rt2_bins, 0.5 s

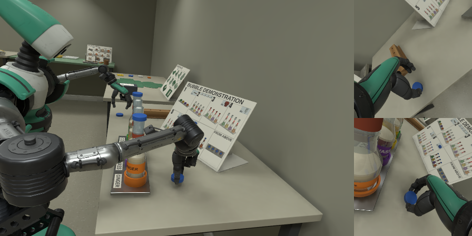R 584 -228 842, 0 0 -100, 34 94 0, 34, tips 15 21 124, 24 69 126, 6 70 125, -10 43 56, -22 41 51. L 412 455 868, 0 -1 -100, -98 18 0, 56, tips 15 -11 124, 24 -82 125, 6 -83 125, -10 -40 66, -21 -39 60. Base. Camera 385 -835 1231, 26 92 -30, 96 -24 12

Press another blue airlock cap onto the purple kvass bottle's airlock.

0 128 128 128 128 128 128 203 128 128 128 128 128 128 128 128 128 128 128 128 128 128 128 126 145 106 128 128 128 106 128 128 128 128 128 128 128 128 128 128 128 128 128 128 128 128 128 128
